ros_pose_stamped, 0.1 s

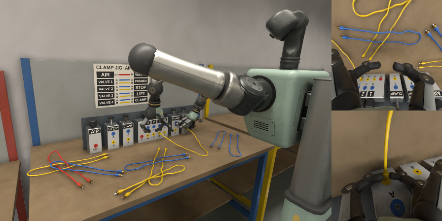R 731 -93 40, 19 34 -92, -10 94 33, 10, tips 0 -16 128, 23 103 129, 0 11 131, -23 103 129. L 496 340 172, 12 -3 -99, 16 99 -1, 24, tips 0 22 128, 23 -102 129, 0 -20 130, -23 -102 129. Base. Camera -314 812 527, 80 -54 -25, -55 -83 4
right_pose: {position: {x: 0.7314, y: -0.0925, z: 0.0404}, orientation: {x: -0.034, y: 0.979, z: 0.172, w: 0.102}}
right_gripper: {position: 0.0097}
right_thumb: {thumb_x: 0.0000, thumb_y: -0.0161, thumb_z: 0.1277}
right_index: {index_x: 0.0230, index_y: 0.1032, index_z: 0.1287}
right_middle: {middle_x: 0.0000, middle_y: 0.0113, middle_z: 0.1308}
right_ring: {ring_x: -0.0230, ring_y: 0.1029, ring_z: 0.1289}
left_pose: {position: {x: 0.4958, y: 0.3397, z: 0.1721}, orientation: {x: 0.079, y: 0.995, z: -0.012, w: 0.061}}
left_gripper: {position: 0.0239}
left_thumb: {thumb_x: 0.0000, thumb_y: 0.0217, thumb_z: 0.1285}
left_index: {index_x: 0.0230, index_y: -0.1024, index_z: 0.1295}
left_middle: {middle_x: 0.0000, middle_y: -0.0199, middle_z: 0.1302}
left_ring: {ring_x: -0.0230, ring_y: -0.1024, ring_z: 0.1289}
base: {forward: 0.0000, left: 0.0000, turn_left: 0.000}

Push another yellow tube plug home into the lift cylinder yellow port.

right_pose: {position: {x: 0.7341, y: -0.0946, z: 0.0401}, orientation: {x: -0.031, y: 0.979, z: 0.171, w: 0.102}}
right_gripper: {position: 0.0107}
right_thumb: {thumb_x: 0.0000, thumb_y: -0.0181, thumb_z: 0.1271}
right_index: {index_x: 0.0230, index_y: 0.1027, index_z: 0.1296}
right_middle: {middle_x: 0.0000, middle_y: 0.0123, middle_z: 0.1297}
right_ring: {ring_x: -0.0230, ring_y: 0.1012, ring_z: 0.1306}
left_pose: {position: {x: 0.5245, y: 0.2990, z: 0.1465}, orientation: {x: 0.176, y: 0.980, z: -0.027, w: 0.086}}
left_gripper: {position: 0.0243}
left_thumb: {thumb_x: 0.0000, thumb_y: 0.0215, thumb_z: 0.1285}
left_index: {index_x: 0.0230, index_y: -0.1030, index_z: 0.1288}
left_middle: {middle_x: 0.0000, middle_y: -0.0201, middle_z: 0.1297}
left_ring: {ring_x: -0.0230, ring_y: -0.1033, ring_z: 0.1282}
